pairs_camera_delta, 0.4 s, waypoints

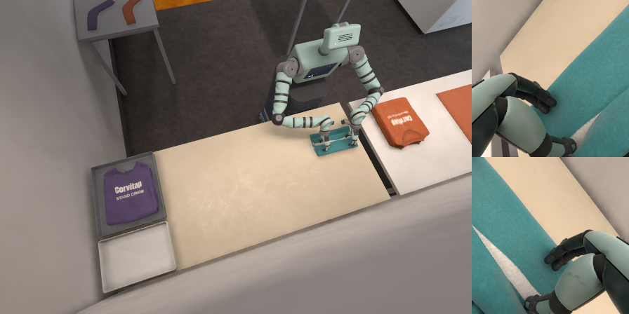R 594 -78 1541, -4 33 94, 33 90 -30, 46, tips 13 10 104, 18 68 105, 3 69 105. L 781 -115 1559, -3 33 95, -26 -91 31, 46, tips 13 -10 104, 18 -69 106, 3 -69 105. Base. Camera 1430, 3 -34 -94

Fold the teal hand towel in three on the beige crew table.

R: position x=-2 y=-5 z=+2 rotation rx=-0.3 ry=+0.3 rz=-0.1 grip=+16 thumb thumb_x=+1 thumb_y=-8 thumb_z=+0 index index_x=+0 index_y=+9 index_z=-1 middle middle_x=+1 middle_y=+8 middle_z=+0 | L: position x=-2 y=-5 z=+2 rotation rx=-0.3 ry=+0.3 rz=-0.1 grip=+16 thumb thumb_x=+0 thumb_y=+10 thumb_z=+0 index index_x=+0 index_y=-8 index_z=-1 middle middle_x=+0 middle_y=-8 middle_z=+0
